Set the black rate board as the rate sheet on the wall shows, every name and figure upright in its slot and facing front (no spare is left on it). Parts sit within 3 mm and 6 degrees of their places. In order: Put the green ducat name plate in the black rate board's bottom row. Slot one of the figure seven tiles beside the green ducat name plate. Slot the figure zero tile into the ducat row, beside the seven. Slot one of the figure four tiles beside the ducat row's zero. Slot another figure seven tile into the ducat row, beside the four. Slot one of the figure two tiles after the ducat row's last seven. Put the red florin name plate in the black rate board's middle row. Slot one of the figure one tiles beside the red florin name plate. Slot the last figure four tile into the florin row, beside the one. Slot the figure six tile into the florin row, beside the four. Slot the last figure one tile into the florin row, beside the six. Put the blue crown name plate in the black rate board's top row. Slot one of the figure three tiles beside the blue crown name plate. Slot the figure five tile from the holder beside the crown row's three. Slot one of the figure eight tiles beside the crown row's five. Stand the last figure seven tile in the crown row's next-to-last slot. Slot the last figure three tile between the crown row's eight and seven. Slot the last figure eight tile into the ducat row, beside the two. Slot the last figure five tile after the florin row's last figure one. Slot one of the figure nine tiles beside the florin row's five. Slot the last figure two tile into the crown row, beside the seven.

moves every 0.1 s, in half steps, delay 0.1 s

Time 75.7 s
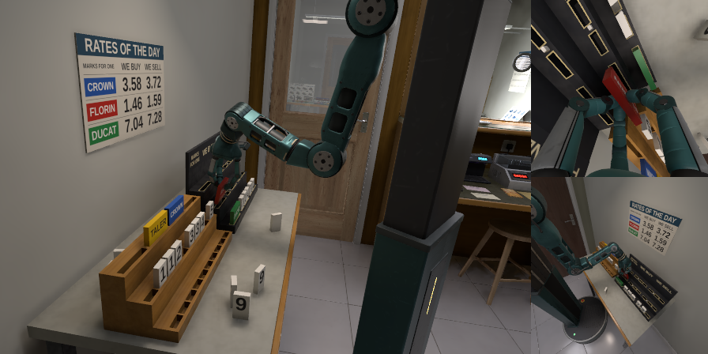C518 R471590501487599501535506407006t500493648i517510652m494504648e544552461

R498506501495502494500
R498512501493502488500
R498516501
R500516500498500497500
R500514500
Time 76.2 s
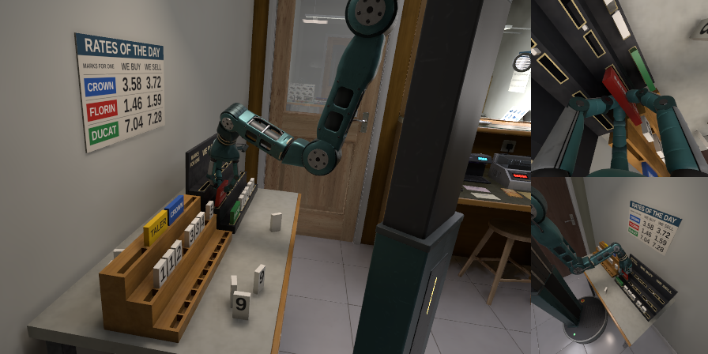C518 R471593502493600498534501406006t500493648i517510652m494504648e541552462

R500514500
R500518500500500503500
R498520501501500504500
R500514500501500504500
hold
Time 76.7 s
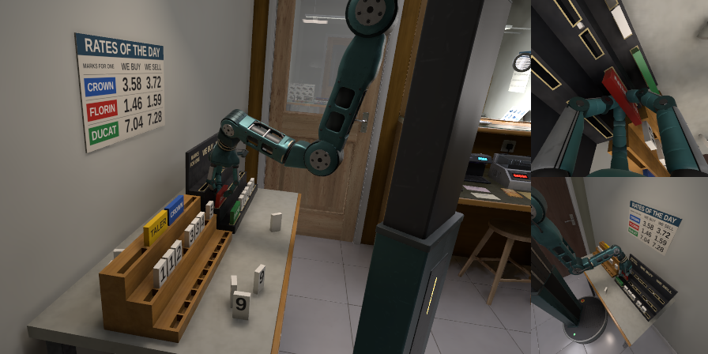C518 R471597502491600498534501406006t500493648i517510652m494504647e542552462

hold
R501502502i478487487m511494493
Rt500502498i484491491m505497496
R501500502t500491502i495497497m494504502
R501494502t500484504i504502500m486508505
R500478500t500483504i505503501m485509505
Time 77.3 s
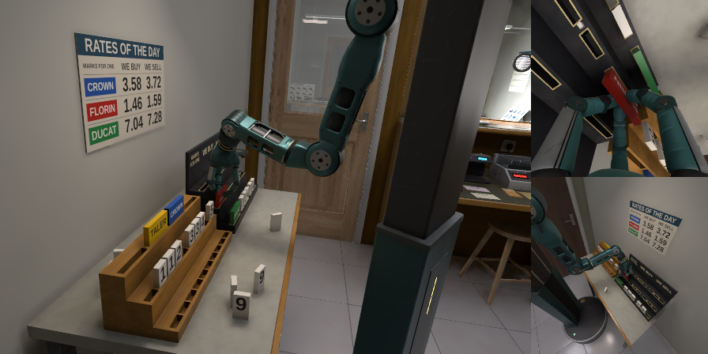C518 R471597502490600498534501406012t500488649i517510652m491505648e542552461

R499460496t500488503i506503501m486508504
R497458477t500496501i503502501m494503501
R496466450m499501500
R491478412501500502500t500501500
R489488381
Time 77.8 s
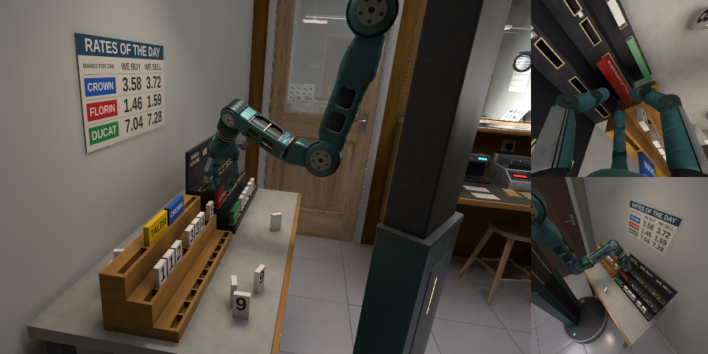C518 R470588495490599498534502406036t500474653i522513653m477513653e541552461

R485496363501498502500m501499500
R483498357501498502500
R480498357
R480496360500500503500
R477498362
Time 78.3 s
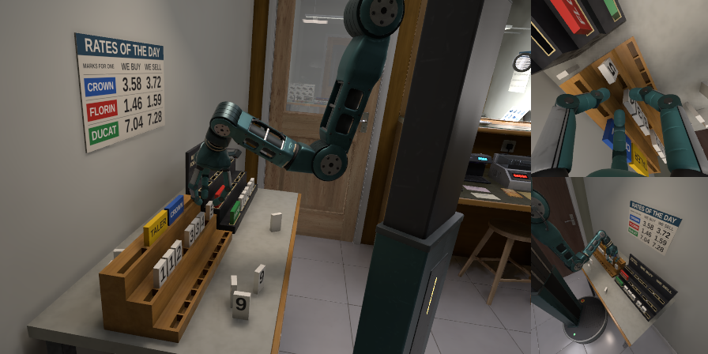C518 R466587459488599500535505406034t500475653i522513653m478513653e541552453

R475504364498500501500
R474504359498500501500
R476502358501500502500
R477502357
R477504359500500500500
